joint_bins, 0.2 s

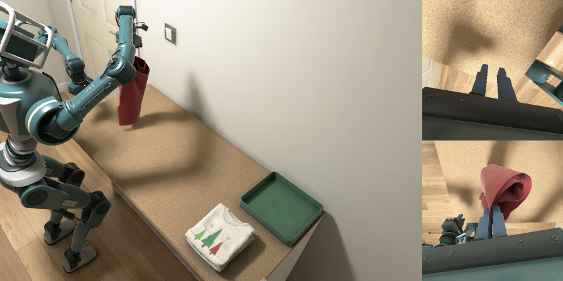R joints 126 19 -97 70 -59 106 42, 476 -88 375, 0 1 -100, 20 -98 -1, 4. L joints 97 33 -93 132 -87 87 19, 301 84 122, 4 0 -100, -98 -18 -4, 19. Torso joints 337. Base. Camera -229 -1213 1097, 56 48 -67, 70 -71 9

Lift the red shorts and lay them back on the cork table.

128 128 128 128 128 128 128 0 128 128 128 128 128 128 128 43 128 128 128 128
